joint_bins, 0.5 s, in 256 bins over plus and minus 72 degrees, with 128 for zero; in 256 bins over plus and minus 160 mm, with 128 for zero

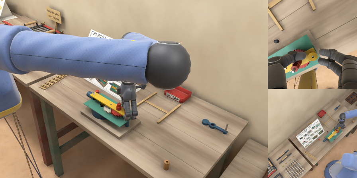R joints 102 61 -117 128 -74 -6 -90, 561 -351 99, 0 0 -100, -41 -91 0, 36, tips 0 -30 159, 15 28 160, -15 28 161. Torso joints 752. Base. Camera -59 -1086 889, 55 62 -56, 76 -65 4

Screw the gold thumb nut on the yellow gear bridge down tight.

128 128 128 128 128 128 128 41 128 133 128 128 124 128 128 123 128 128 128 128 128
